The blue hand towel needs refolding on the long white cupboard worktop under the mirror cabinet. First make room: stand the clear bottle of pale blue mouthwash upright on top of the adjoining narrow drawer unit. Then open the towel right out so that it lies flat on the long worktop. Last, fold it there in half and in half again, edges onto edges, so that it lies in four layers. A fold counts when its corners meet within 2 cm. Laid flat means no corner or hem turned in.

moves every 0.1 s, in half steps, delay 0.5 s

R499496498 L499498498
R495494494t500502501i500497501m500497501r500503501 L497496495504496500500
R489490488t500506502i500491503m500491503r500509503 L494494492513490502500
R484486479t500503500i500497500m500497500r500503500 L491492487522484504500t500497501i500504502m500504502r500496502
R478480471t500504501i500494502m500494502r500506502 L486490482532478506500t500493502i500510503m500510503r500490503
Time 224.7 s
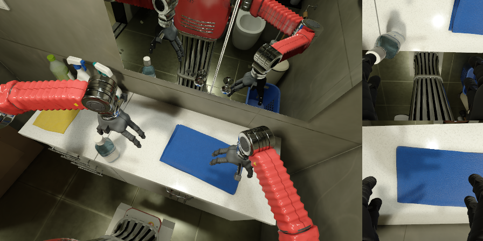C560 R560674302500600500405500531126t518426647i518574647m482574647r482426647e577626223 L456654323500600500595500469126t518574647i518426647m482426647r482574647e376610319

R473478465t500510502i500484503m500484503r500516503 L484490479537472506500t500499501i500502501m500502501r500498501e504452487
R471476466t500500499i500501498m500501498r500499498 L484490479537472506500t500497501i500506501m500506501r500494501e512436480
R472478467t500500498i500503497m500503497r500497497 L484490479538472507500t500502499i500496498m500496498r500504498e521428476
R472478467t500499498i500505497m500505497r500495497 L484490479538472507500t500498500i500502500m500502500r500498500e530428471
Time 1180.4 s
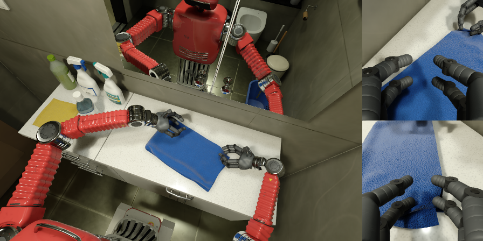C560 R567719329425551543555511583026t518479647i518521647m482523647r482480646e575703231 L511699356577562516520500402029t518522647i518478646m482478646r482522646e386674328

R496498493502500499500t500495500i500505500m500505500r500496500
R496496493t500498500i500502500m500502500r500498500
R495496494502500499500t500495500i500505500m500505500r500495500
Rt500498500i500502500m500502500r500497500
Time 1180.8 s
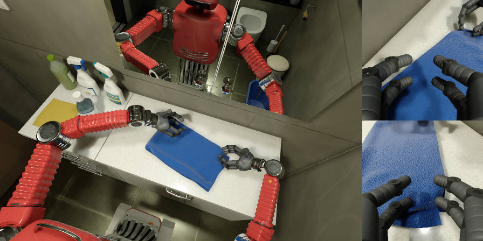C560 R566719328426551543555510583031t518476647i518523647m482527647r482476646e576704229 L511699356577562516520500402029t518522647i518478646m482478646r482522646e386674328

R496498493t500495500i500505500m500505500r500495500
R496498493t500498500i500502500m500502500r500498500
R496496493502500499500t500495500i500505500m500505500r500495500
R496496493t500498500i500502500m500502500r500498500
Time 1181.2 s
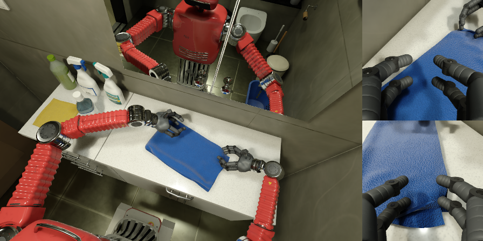C560 R565719327426551544555508583040t518472647i518528647m482531647r482473646e576704227 L511699356577562516520500402029t518522647i518478646m482478646r482522646e386674328

Rt500495500i500505500m500505500r500495500
R497498495t500498500i500502500m500502500r500497500
R495498494502500499500t500495500i500505500m500504500r500494500
R495496494t500498500i500502500m500502500r500497500
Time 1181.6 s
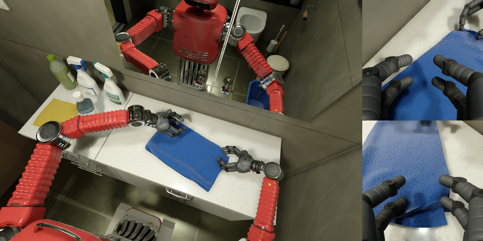C560 R565719326427551544555507583048t518468647i518532647m482535647r482469646e577704225 L511699356577562516520500402029t518522647i518478646m482478646r482522646e386674328

R496496493t500496500i500505500m500505500r500495500
R496498493t500498500i500503500m500502500r500498500
R496498493t500495500i500505500m500505500r500495500
R496496493t500498500i500502500m500502500r500498500
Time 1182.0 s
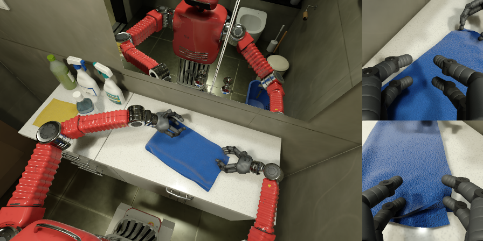C560 R564719325427551545555506583055t518464647i518535647m482539646r482466646e577704224 L511699356577562516520500402029t518522647i518478646m482478646r482522646e386674328

R497496495t500496500i500505500m500504500r500495500
R497498495502500499500t500498500i500502500m500502500r500497500
R496498493t500495500i500505500m500505500r500494500
R496498493t500498500i500502500m500502500r500498500
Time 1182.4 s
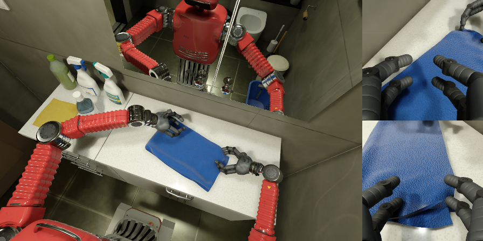C560 R563719324427551545555506583063t518460647i518539647m482543646r482461646e578705222 L511699356577562516520500402029t518522647i518478646m482478646r482522646e386674328

R495498494t500496500i500505500m500504500r500495500
R495496494t500498500i500503500m500502500r500498500
R496496493t500495500i500505500m500505500r500495500
R497496495t500498500i500502500m500501500r500498500
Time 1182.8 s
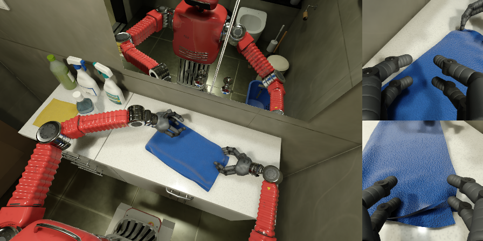C560 R563719323427551545555505583071t518456647i518543647m482547646r482457646e578705221 L511699356577562516520500402029t518522647i518478646m482478646r482522646e386674328

R497498495t500496500i500504500m500504500r500495500
R496498493t500499500i500502500m500501500r500498500
R496496493502500499500t500496500i500505500m500504500r500495500
R496496493t500499500i500501500m500501500r500498500
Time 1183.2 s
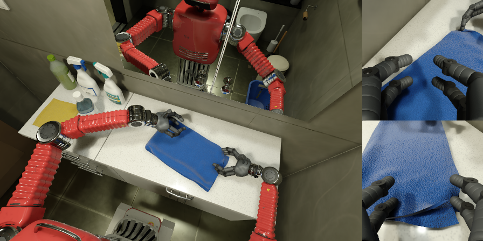C560 R562719322427551546555505583079t518452647i518547647m482551646r482453646e578705219 L511699356577562516520500402029t518522647i518478646m482478646r482522646e386674328

R495498496t500496500i500504500m500503500r500495500
R495498496t500499500i500501500m500499500r500498500
R496498493t500496500i500505500m500503500r500495500
R496496493t500499500i500502500m500501500r500499500
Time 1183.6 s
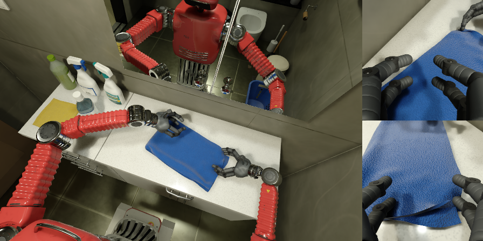C560 R561719321427551545555505583086t518449647i518551647m482555646r482449647e578705218 L511699356577562516520500402029t518522647i518478646m482478646r482522646e386674328

R496496493t500496500i500505500m500504500r500496500
R496498493t500498500i500501500m500501500r500499500
Rt500495500i500504500m500503500r500495500
R498498496t500493500i500507500m500506500r500493500
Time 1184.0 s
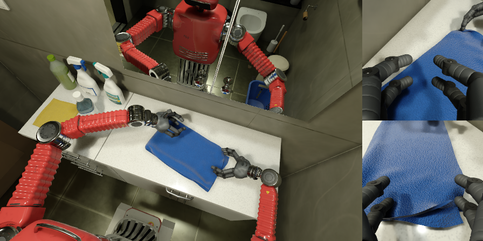C560 R561719320428551546555504583093t518446647i518554647m482558646r482446647e579705216 L511699356577562516520500402029t518522647i518478646m482478646r482522646e386674328

Rt500491500i500510500m500510500r500490500
Rt500491500i500510500m500512500r500490500
Rm500509500
Rm500505500
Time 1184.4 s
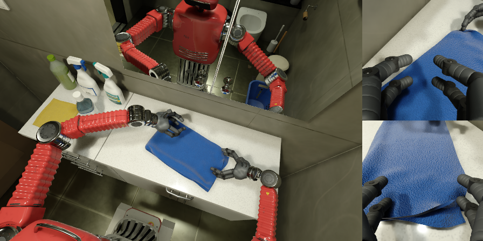C560 R560719319428551546555504583100t518442647i518558647m482561646r482443647e579705215 L511699356577562516520500402029t518522647i518478646m482478646r482522646e386674328

Rm500498500
Rm500495501
hold
Rm500497500
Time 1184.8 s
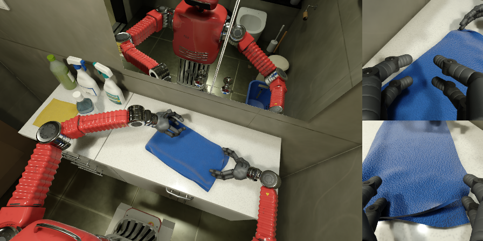C560 R560719319428551546555504583119t518433647i518568647m482571646r482433647e579705215 L511699356577562516520500402029t518522647i518478646m482478646r482522646e386674328

hold
hold
hold
R501496497
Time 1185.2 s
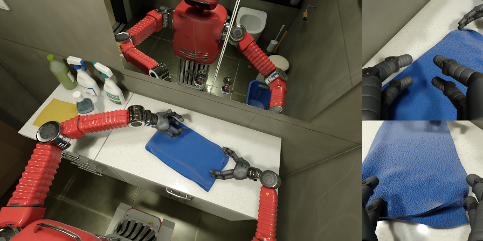C560 R560719319428551546555504583125t518430647i518571647m482573646r482430647e579705215 L511699356577562516520500402029t518522647i518478646m482478646r482522646e386674328

R503494496t500501500i500499500m500499500r500501500
R504492495t500502500i500497501m500495501r500504501
R507492496t500507502i500489503m500488503r500511503
R509492495t500501499i500499499m500498500r500501499
R511492494499500503500t500503501i500495501m500494501r500505501
R511490494t500510501i500485502m500484502r500515502
R512490496502500504500t500500499i500501499m500500499r500499499
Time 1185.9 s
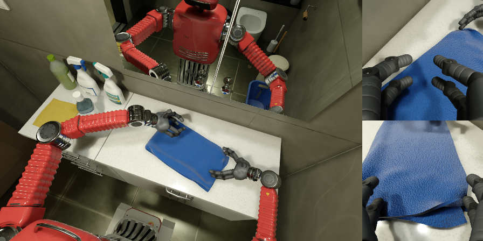C560 R560719319428551546555504583124t518430647i518570647m482570646r482430647e579705215 L511699356577562516520500402029t518522647i518478646m482478646r482522646e386674328

R514490497t500499499i500504499m500503499r500496499
R515492499502500504500t500503499i500498499m500497499r500503499
R516490501502500504500t500500499i500504498m500502498r500497498
R516490501502500504500t500503500i500500499m500499499r500501499
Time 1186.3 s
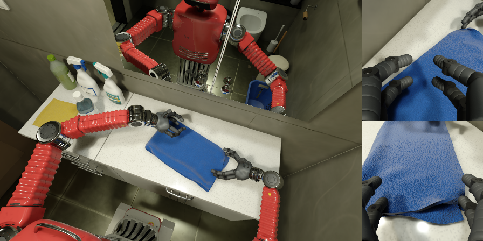C560 R562718318427551546555504583116t518434647i518565648m482564648r482435648e579704215 L511699356577562516520500402029t518522647i518478646m482478646r482522646e386674328

R517490502502500504500t500502500i500500499m500501499r500500499
R518492504503500505500t500505500i500497499m500498500r500503499
R519492506m500497500r500503500
R519494510502500504500t500504500i500497500m500496500r500504500
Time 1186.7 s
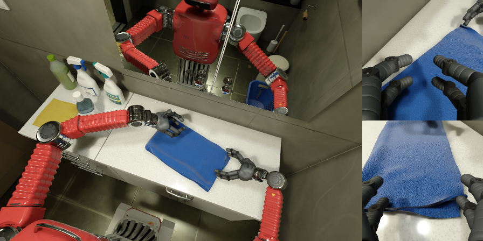C560 R565717318426549546555505583109t518437647i518562648m482560648r482439648e579704216 L511699356577562516520500402029t518522647i518478646m482478646r482522646e386674328

R519496515502502504500i500495500m500495500r500505500
R517498516502502504500t500502500m500495500
R517496516502500504500t500502500i500496500m500495500r500504500
R517496516t500502500i500495500m500495500r500505500
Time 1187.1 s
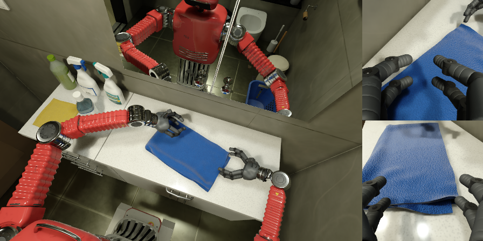C560 R569715319424546547555506583102t518442647i518560647m482558647r482441647e579704218 L511699356577562516520500402029t518522647i518478646m482478646r482522646e386674328

R516498514501500502500t500502500
R513498511501500502500t500503500i500495500r500504500
Rt500503500i500496500
R503496501t500504500
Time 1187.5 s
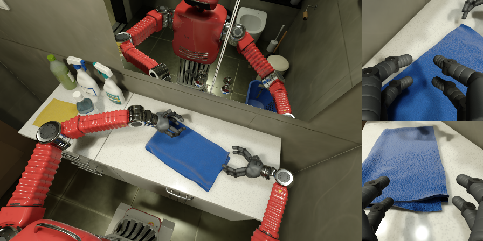C560 R573715322423543548555506583094t518445647i518555647m482553647r482446647e578704223 L511699356577562516520500402029t518522647i518478646m482478646r482522646e386674328

Rt500502500i500496500m500495500r500504500
Rt500508499i500487499m500486499r500514499
Rt500501500i500501500m500501500r500499500
Ri500503500m500504500r500496500
